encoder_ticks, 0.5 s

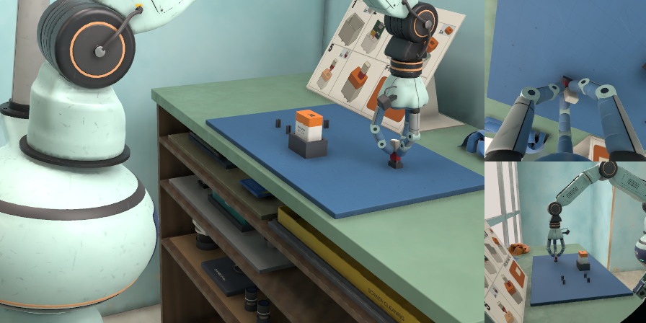R joints -7 46 77 -1 49 -86, 582 69 52, 0 0 -100, -7 100 0, 10, tips 0 -9 146, 14 7 144, -14 7 145. Torso joints 268. Base. Camera -215 -1085 545, 35 86 -36, 93 -37 2
1974,2572,2919,2032,2605,1064,10,0,-9,146,14,7,144,-14,7,145,268,0,0,2048

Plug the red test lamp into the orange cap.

1974,2573,2915,2033,2608,1063,16,0,-16,146,14,8,145,-14,8,146,268,0,0,2048
